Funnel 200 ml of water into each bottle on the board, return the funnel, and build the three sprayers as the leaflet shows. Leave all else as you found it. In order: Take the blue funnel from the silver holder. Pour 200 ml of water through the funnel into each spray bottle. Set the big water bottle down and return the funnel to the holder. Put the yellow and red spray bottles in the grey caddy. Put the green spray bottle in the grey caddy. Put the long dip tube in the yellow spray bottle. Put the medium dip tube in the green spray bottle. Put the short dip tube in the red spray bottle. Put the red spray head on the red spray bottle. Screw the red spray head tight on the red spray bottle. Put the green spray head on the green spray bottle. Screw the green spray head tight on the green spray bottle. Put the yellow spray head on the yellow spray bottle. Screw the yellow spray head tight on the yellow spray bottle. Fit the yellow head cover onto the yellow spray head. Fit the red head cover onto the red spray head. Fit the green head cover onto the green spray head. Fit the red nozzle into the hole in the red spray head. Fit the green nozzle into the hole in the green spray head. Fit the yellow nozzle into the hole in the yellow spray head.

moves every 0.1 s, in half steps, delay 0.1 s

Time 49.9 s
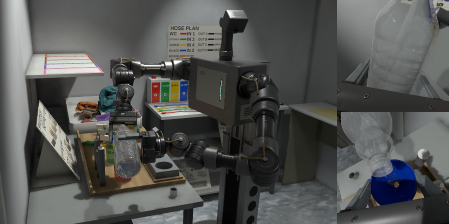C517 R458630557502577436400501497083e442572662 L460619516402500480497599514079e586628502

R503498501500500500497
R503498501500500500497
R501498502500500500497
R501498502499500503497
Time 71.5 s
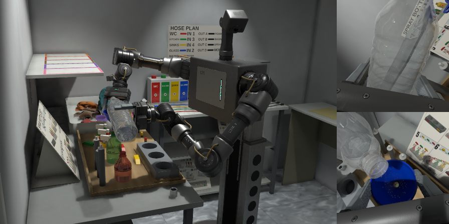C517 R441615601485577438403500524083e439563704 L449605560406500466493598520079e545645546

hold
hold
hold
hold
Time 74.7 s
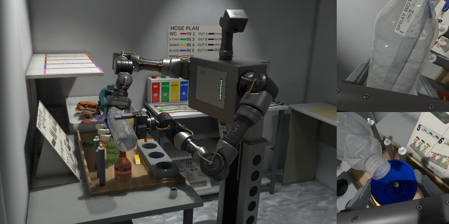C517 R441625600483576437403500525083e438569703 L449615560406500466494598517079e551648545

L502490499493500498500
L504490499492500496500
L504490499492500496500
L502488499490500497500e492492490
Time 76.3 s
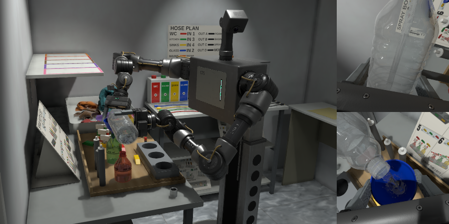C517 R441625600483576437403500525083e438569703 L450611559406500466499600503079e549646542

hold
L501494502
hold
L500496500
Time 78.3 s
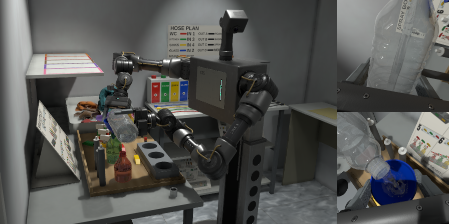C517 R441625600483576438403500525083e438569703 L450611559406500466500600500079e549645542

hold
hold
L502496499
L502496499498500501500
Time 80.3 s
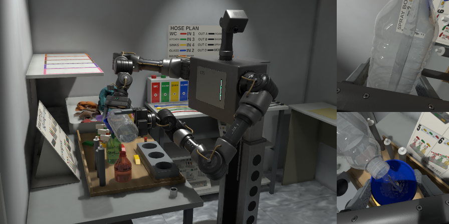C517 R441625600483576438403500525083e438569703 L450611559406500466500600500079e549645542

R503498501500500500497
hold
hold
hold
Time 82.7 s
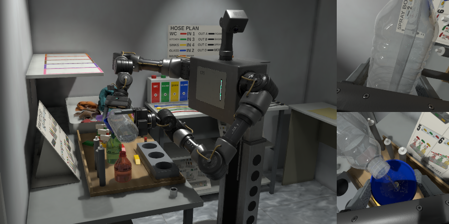C517 R441625600483576438403500525083e438569703 L450610559406500466500600500079e549645542

L501500502503500501500
L501506502507500502500
L501512504514500504500
L499514504517500507500
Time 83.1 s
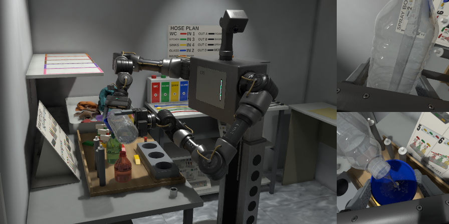C517 R441625600483576438403500525083e438569703 L450612559406500466499600503079e549646542

L500512506517500507500
L501510504512500504500
hold
hold
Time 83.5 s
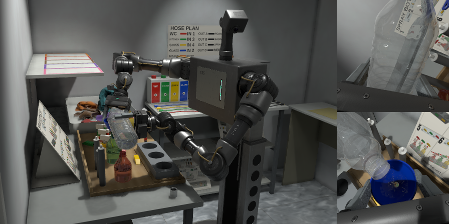C517 R441625600483576438403500525083e438569703 L450614560406500466495599514079e551648544

L501496502
hold
hold
hold
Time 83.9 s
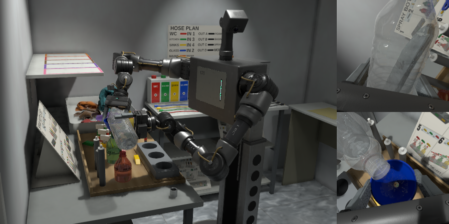C517 R441625600483576438403500525083e438569703 L450614560406500466495599514079e551648544

hold
hold
hold
hold
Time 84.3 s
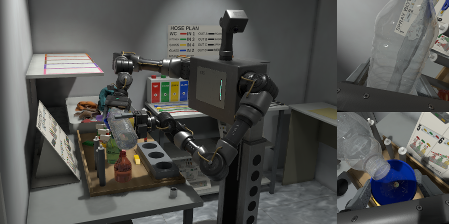C517 R441625600483576438403500525083e438569703 L450614560406500466495599514079e551648544

hold
L502498499500500500500
hold
hold
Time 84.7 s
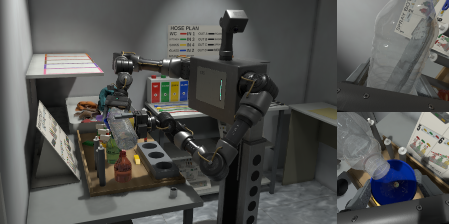C517 R441625600483576438403500525083e438569703 L450614560406501466495599515079e551648544

hold
hold
hold
hold
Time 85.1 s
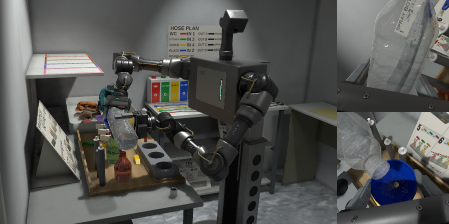C517 R441625600483576438403500525083e438569703 L450614560406501466495599515079e551648544

hold
hold
hold
hold
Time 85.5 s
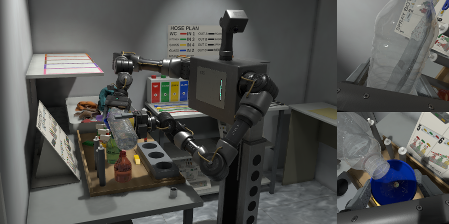C517 R441625600483576438403500525083e438569703 L450614560406501466495599515079e551648544

hold
hold
hold
hold
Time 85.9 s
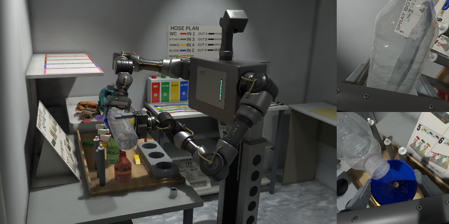C517 R441625600483576438403500525083e438569703 L450614560406501466495599515079e551648544

hold
hold
hold
hold
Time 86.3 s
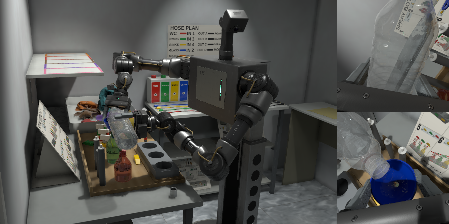C517 R441625600483576438403500525083e438569703 L450614560406501466495599515079e551648544

hold
hold
hold
hold
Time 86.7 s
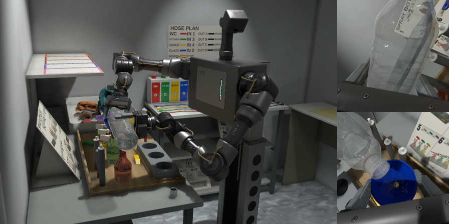C517 R441625600483576438403500525083e438569703 L450614560406501466495599515079e551648544

hold
hold
hold
hold
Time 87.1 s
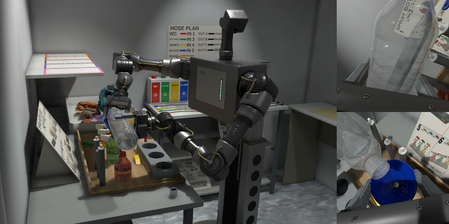C517 R441625600483576438403500525083e438569703 L450614560406501466495599515079e551648544

R500498500 L501496502
R500496500 L500492500
R500492500 L500490500
R503488501 L500486500
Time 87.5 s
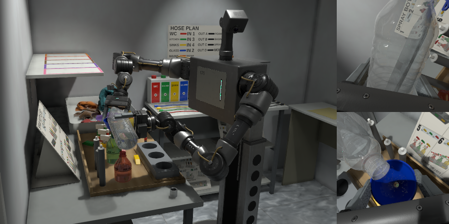C517 R441624600483576438403500525083e438569703 L450614560406501466495599515079e550648544

R503484501 L501484502
R500480500 L503478501
R501476502 L503476501
R501474504 L501472502
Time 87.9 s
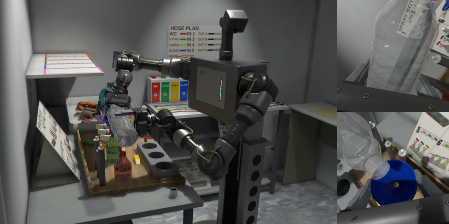C517 R441622600483576438403500525083e438567703 L450611560406501466495599515079e549647545

R503472509 L500470506498502501500
R503472514502498499500 L500470513e482486502
R505472520 L498472520498504501500e480488505
R506476523500496500500 L496474525500506500500e478490510
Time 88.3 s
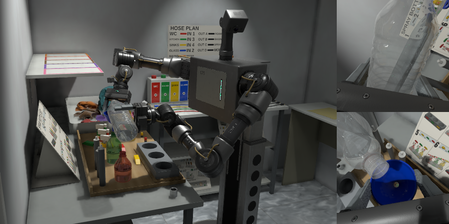C517 R441616602484577438403500525083e439564705 L450605562405500468495599514079e546645546

R506480530500494500500 L494478530500506500500e481492513
R504482535500494500500 L492478537498508501500e482490515
R505484543500494500500 L492482543497510499500e484492514
R508488548500494500500 L493484547497510499500e484494514
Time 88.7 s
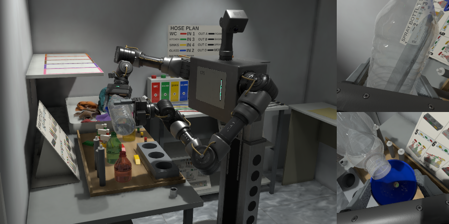C517 R442612609486577437402500521083e440562711 L448601568404500472496599515079e542643548

R509490550500492500500 L492486549498510501500e484492514
R509492550500492500500 L490488550498510501500
R507494550500492500500 L490492550500512500500
R508496552500492500500 L491492552500512500500
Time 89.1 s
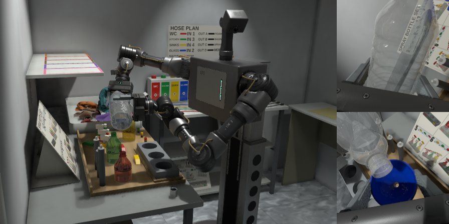C517 R443610619489577437401500516083e443562722 L446599578402500479497599515079e539642551

R508498552500492500500 L493496551498512501500
R510496552500492500500 L493496553498512501500
R510498552501492497500 L491498552498512501500
R509498554502492499500 L487498553500512500500
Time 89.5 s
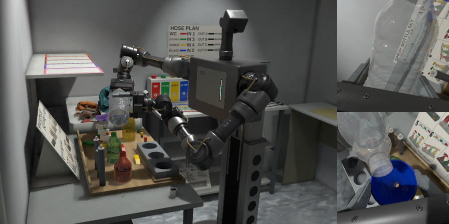C517 R445610629493576436401500511083e447564733 L444599588401500488498599516079e537641554

R506500553500492500500 L488498555497512499500
R506498553500492500500 L490496556497512499500e486490514
R508498552500492500500 L492496556498512501500e486492514
R510496552500492500500 L491498554500510500500e488494515
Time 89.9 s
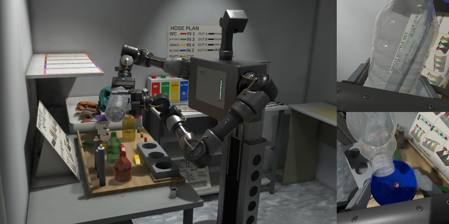C517 R446610640496577436400500505083e453566744 L441599600400500496500599515079e535640557

R510498552500492500500 L492498556500512500500
R510498552500492500500 L492496556498512501500
R510500552500492500500 L491498554498512501500
R510502552500492500500 L490496555498512501500
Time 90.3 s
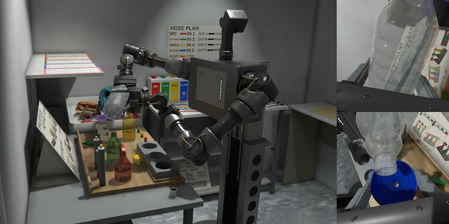C517 R448609651500576436400500500083e460568753 L439599611400500504501599515079e533639561

R507502550502492499500 L491498554498512501500
R509500550502492499500 L494498555498510501500
R508500548500494500500 L495498553500510500500
R510502545500494500500 L495496546500510500500
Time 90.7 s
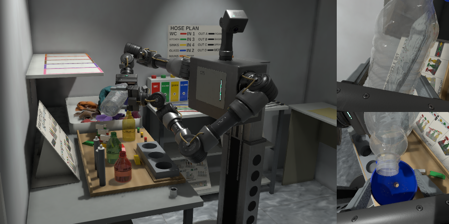C517 R449610661504577436400500494083e468571761 L437599622401500511502599515079e531639566

R508502540500494500500 L495496540498510501500
R506500534500494500500 L493496534498508501500
R506500528 L495496527500506500500
R505498521502498499500 L499496522500504500500
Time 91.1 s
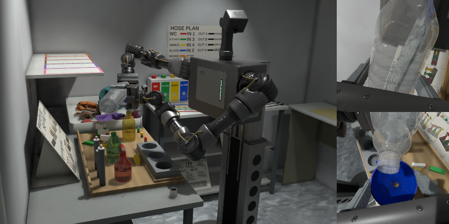C517 R450610670506577436400500490083e475573767 L435599631402500518503599515079e529638570

R505498513500498500500 L501498515498504501500
R503498508500498500500 L501498508
hold
hold
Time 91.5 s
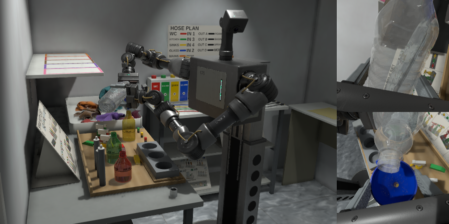C517 R451610672507577436401500489083e476573768 L435599633402500520503599515079e529638571

hold
hold
hold
L502496499
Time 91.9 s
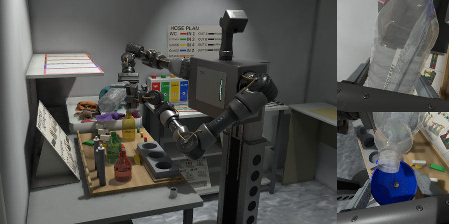C517 R451610672507577436401500489083e476573768 L435599633402500520503599515079e529638571

hold
hold
hold
hold
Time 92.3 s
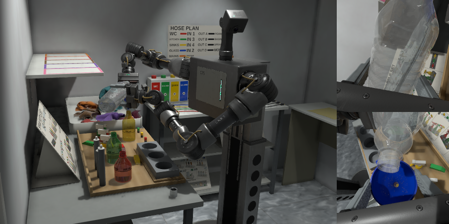C517 R451610672507577436401500489083e476573768 L435599633402500520503599515079e529638571

hold
hold
hold
hold
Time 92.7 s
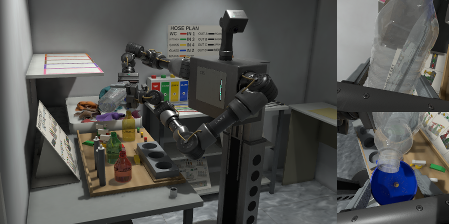C517 R451610672507577436401500489083e476573768 L435599633402500520503599515079e529638571

hold
R502500499 L502500499
R502502499 L502502499
R502506499 L502506499
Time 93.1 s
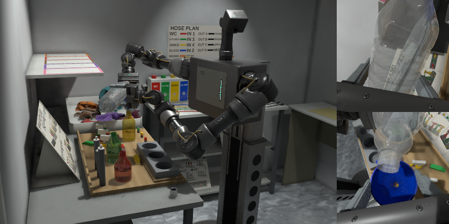C517 R451610672507577436401500489083e476573768 L435599633402500520503599515079e529638571

R502510499 L502508499498500501500
R503516501 L502514499
R503518501 L502516499496500501500
R502520499 L500518500
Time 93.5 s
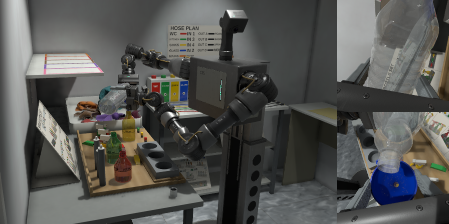C517 R451613672507577436401500489083e477574769 L435602633402500520503599514079e530639570

R502520499 L499518498496500501500
R501522497 L501518497
R502522499 L502516499
R502518499 L503514501497500499500
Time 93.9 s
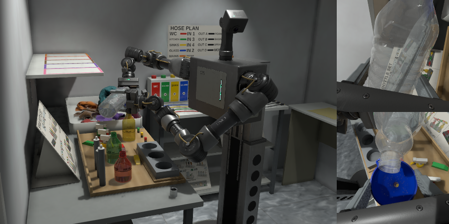C517 R451617671507577436401500489083e477574769 L435606633402500520503599513079e531640570

R503514501 L502514499
R503510501 L502508499496500501500
L502504499
R502502499
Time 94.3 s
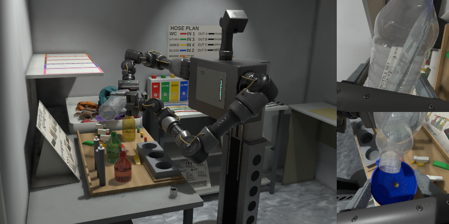C517 R451620672507577436401500489083e478575769 L435609633402500520503599511079e532641570

R502500499
hold
hold
hold
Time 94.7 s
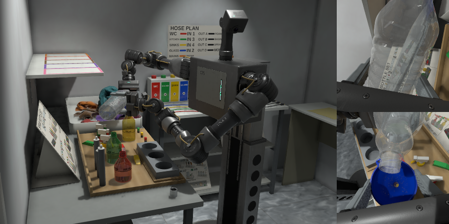C517 R451620672507577436401500489083e478575769 L435609633402500520503599511079e532641570

L501496497498500501500
L501492497494500502500
L501490497492500503500
L502490499492500501500
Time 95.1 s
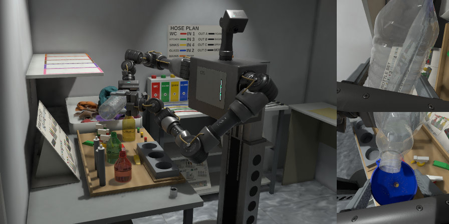C517 R451620672507577436401500489083e478575769 L435608632402500520502600509079e532641569

L502492499492500501500
L501490497491500503500
L501490497491500503500
L501488497490500501500
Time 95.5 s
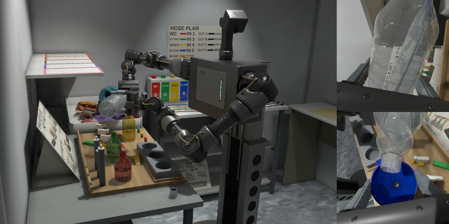C517 R451620672507577436401500489083e478575769 L435607632402500520501600503079e531640568

L502490499492500501500
L502490499492500503500
L502490499494500502500
L502490499496500501500
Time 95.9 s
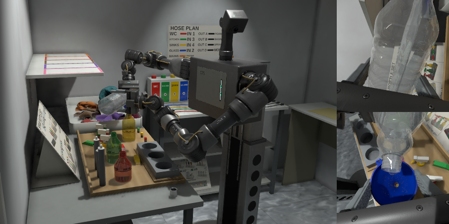C517 R451620672507577436401500489083e478575769 L435605632402500520500600498079e530638567

hold
hold
hold
L502496499498500501500
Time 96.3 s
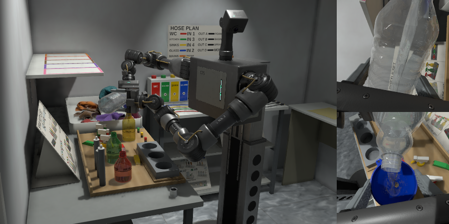C517 R451620672507577436401500489083e478575769 L435605632402500520500600497079e529637567

hold
hold
hold
hold
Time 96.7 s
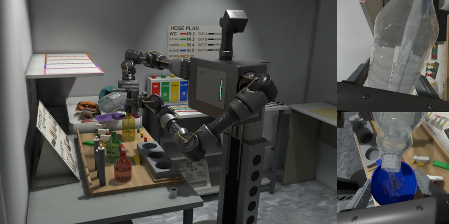C517 R451620672507577436401500489083e478575769 L435604632402500520500600496079e529637566

L500496500
hold
hold
L502498499498500501500
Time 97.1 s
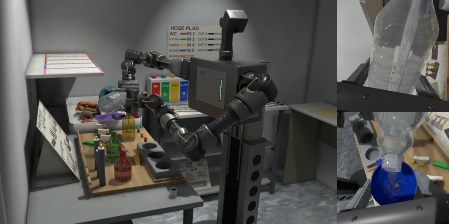C517 R451620672507577436401500489083e478575769 L434604632402501519500600496079e529637567

hold
hold
L501498502
hold
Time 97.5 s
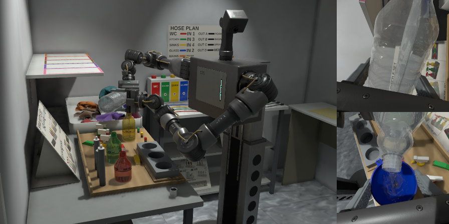C517 R451620672507577436401500489083e478575769 L435604632402501519499600495079e529637566

L501496502
hold
hold
L502496499498500501500
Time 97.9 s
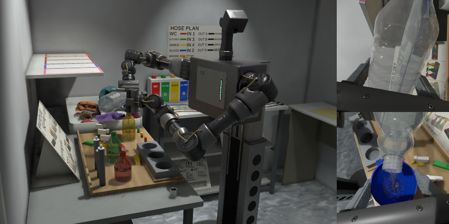C517 R451620672507577436401500489083e478575769 L434604632402501519500600495079e529637567

hold
L501496497
hold
hold
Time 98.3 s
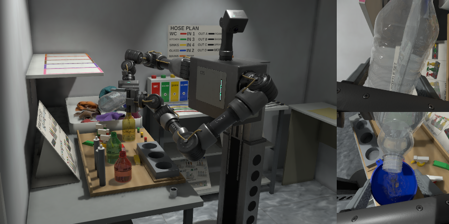C517 R451620672507577436401500489083e478575769 L434604632402501519499600494079e529636566

hold
hold
hold
L503496501498500501500
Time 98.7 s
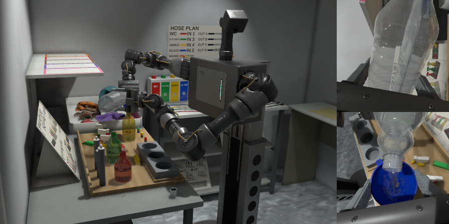C517 R451620672507577436401500489083e478575769 L434604632402501519499600494079e529636566

hold
L504496499
hold
hold
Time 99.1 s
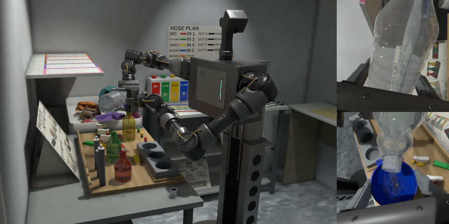C517 R451620672507577436401500489083e478575769 L435604632402501519499600493079e529636566

hold
hold
hold
hold
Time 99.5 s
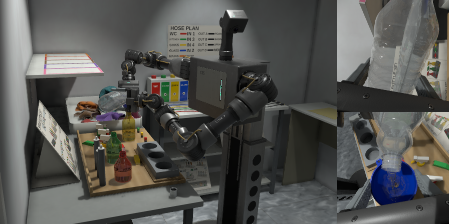C517 R451620672507577436401500489083e478575769 L435604632402501519499600493079e529636566

hold
hold
hold
hold
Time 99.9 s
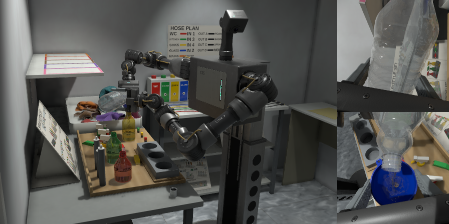C517 R451620672507577436401500489083e478575769 L435604632402501519499600493079e529636566

hold
hold
hold
hold
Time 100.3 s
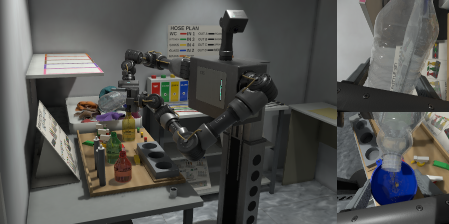C517 R451620672507577436401500489083e478575769 L435604632402501519499600493079e529636566

hold
hold
hold
hold
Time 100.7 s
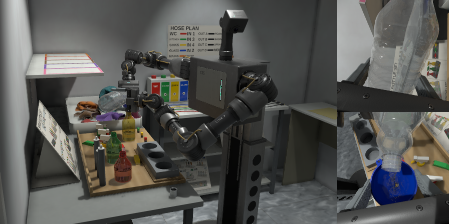C517 R451620672507577436401500489083e478575769 L435604632402501519499600493079e529636566

hold
hold
hold
hold
